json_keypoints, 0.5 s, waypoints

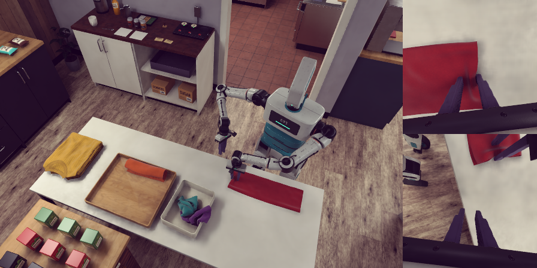R 357 -299 71, 21 13 -97, 98 -4 20, 26. L 438 -109 13, -1 3 -100, 34 -94 -3, 33. Base. Camera 1344 398 1721, -47 -43 -77, -67 74 -1
{"right": {"points": [332.4, -314.8, 187.1, 335.0, -297.6, 66.2, 380.0, -299.6, 75.6]}, "left": {"points": [438.8, -113.0, 133.2, 446.6, -134.1, 12.4, 428.4, -84.3, 14.2]}, "base": [0.0, 0.0, 0.000]}

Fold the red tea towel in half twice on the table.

{"right": {"points": [332.2, -315.3, 187.1, 334.6, -298.1, 66.2, 379.6, -300.1, 75.5]}, "left": {"points": [435.3, -103.4, 130.4, 440.4, -115.6, 9.9, 428.4, -82.9, 11.1]}}
